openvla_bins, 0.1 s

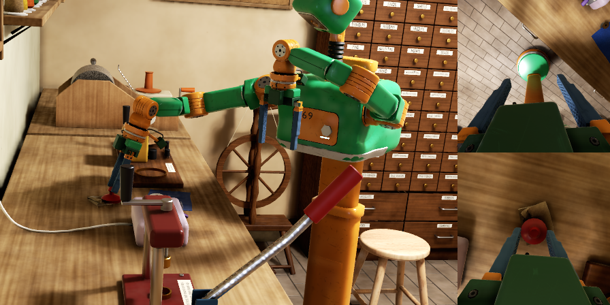R -310 89 1822, -39 92 9, -34 -24 91, 44. L 122 -27 1690, -8 97 25, -83 -20 52, 80. Camera 607, 8 -97 -25

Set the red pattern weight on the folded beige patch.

133 114 126 129 126 129 140 128 128 128 128 128 128 255
